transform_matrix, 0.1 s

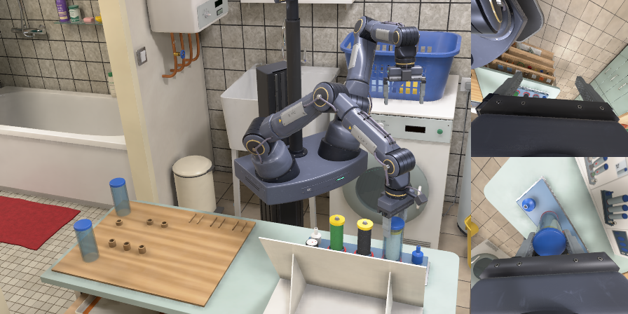R 604 -65 149, 0 0 -100, 18 -98 0, 57. L 248 281 353, 16 -11 -98, 56 83 0, 110. Base. Camera 1595 -1024 1125, -80 37 -47, 46 89 -8
right matrix: 0.984 0.177 0.005 0.604 0.177 -0.984 -0.001 -0.065 0.005 0.002 -1.000 0.149; gripper: 0.057
left matrix: -0.809 0.564 0.165 0.248 0.552 0.826 -0.113 0.281 -0.200 0.000 -0.980 0.353; gripper: 0.110
base: 0.000 0.000 0.000

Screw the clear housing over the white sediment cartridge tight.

right matrix: 0.983 0.183 0.003 0.603 0.183 -0.983 -0.002 -0.062 0.003 0.002 -1.000 0.148; gripper: 0.070
left matrix: -0.809 0.564 0.166 0.248 0.552 0.826 -0.113 0.281 -0.201 0.001 -0.980 0.353
